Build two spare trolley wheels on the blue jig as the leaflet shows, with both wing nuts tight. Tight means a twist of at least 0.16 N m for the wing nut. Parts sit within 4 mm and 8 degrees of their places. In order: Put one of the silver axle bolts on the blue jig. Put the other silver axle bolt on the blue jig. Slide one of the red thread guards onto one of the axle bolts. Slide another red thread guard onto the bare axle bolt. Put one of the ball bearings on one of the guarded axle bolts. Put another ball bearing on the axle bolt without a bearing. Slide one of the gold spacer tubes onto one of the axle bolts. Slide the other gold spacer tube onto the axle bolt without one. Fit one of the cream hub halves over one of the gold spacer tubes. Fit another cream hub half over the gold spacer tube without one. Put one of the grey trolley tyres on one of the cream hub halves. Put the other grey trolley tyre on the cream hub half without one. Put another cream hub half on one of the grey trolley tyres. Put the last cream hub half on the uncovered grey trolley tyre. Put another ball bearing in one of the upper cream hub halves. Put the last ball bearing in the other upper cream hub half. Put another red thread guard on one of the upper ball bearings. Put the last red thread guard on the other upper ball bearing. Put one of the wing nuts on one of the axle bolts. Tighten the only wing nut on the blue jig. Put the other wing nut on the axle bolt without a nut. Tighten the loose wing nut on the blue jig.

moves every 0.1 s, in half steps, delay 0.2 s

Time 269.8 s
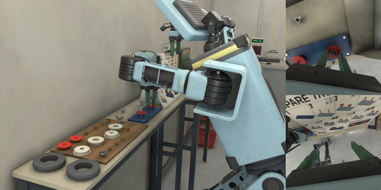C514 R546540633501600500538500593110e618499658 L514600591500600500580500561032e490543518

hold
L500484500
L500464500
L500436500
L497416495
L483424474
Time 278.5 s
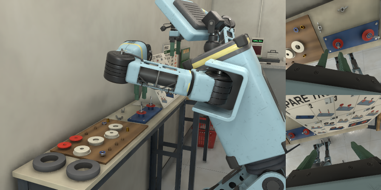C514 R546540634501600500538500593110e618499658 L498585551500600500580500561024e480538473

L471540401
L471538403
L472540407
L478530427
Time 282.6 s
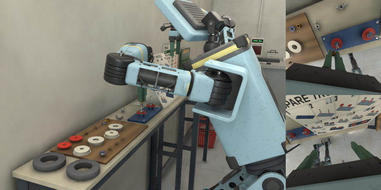C514 R546540633501600500538499593110e618499658 L503586562500600500580500561011e482536491

L534492596
L531492591
L523494571
L514494546
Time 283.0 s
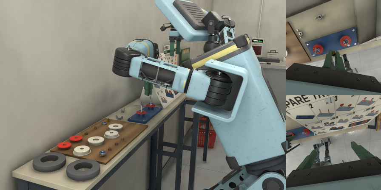C514 R546540634501600500538499593110e618499658 L510584580500600500580500561011e486535507

L506498520
hold
L500500500
hold
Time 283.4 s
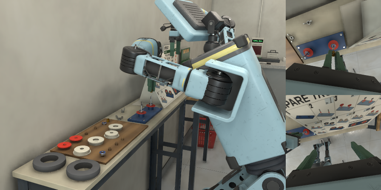C514 R546540634501600500538500593110e618499658 L514583591500600500580500561011e491535517

L500500500
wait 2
L500508500
L500516500
L500522500
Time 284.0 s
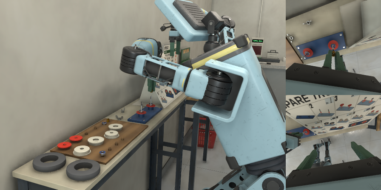C514 R546540633501600500538500593110e618499658 L514583591500600500580500561011e491535517

L498522500
L500518500
L500514500
L500508500
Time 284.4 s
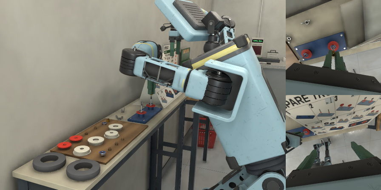C514 R546540634501600500538500593110e618499658 L514587591500600500580500561011e491537517

L500504500
hold
hold
hold
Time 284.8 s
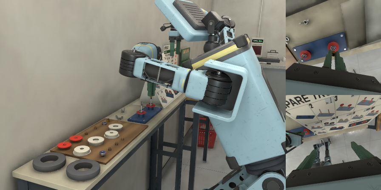C514 R546540633501600500538500593110e618499658 L514589591500600500580500561011e490538517

L500510500
L500520500
L500532500
L500536500
L500532500
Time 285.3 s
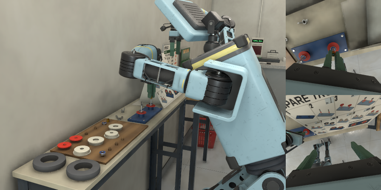C514 R546540633501600500538500593110e618499658 L514593591500600500580500561011e490540518

L500522500500500500514
L500512500498500500511
hold
hold
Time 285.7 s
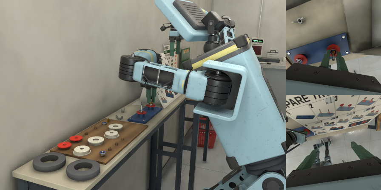C514 R546540633501600500538500593110e618499658 L514598591500600500580500560025e490542518

hold
hold
L500484500
L500464500e503472497
L497436497
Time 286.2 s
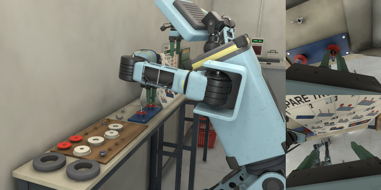C514 R546540633501600500538500593110e618499658 L514598591500600499580501560022e490543518

L492422492500498500500
L482440481500486498500
L472472471500474500500
L461498462500466500500
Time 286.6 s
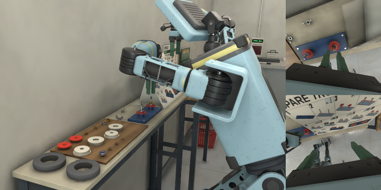C514 R546540634501600500538500593110e618499658 L512583589500600500577500564022e490534515

L456510457500464500500
L454516457500464500500
L454518457500464500500
L454518457500464500500
